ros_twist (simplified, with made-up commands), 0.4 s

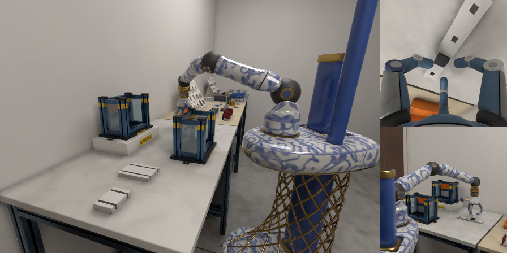R 392 -487 46, 0 0 -100, 86 -51 0, 44, tips 0 -30 132, 26 15 133, -26 15 133. Base. Camera 603 699 355, -20 -94 -28, -98 20 1

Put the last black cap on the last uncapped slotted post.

twist: {linear: {x: -0.001, y: 0.000, z: -0.074}, angular: {x: 0.00, y: 0.00, z: 0.02}}
gripper: {position: 0.044}
thumb: {thumb_x: 0.000, thumb_y: 0.000, thumb_z: 0.000}
index: {index_x: 0.000, index_y: 0.000, index_z: 0.000}
middle: {middle_x: 0.000, middle_y: 0.000, middle_z: 0.000}
cmd_vel: {linear: {x: 0.000, y: 0.000}, angular: {z: 0.000}}
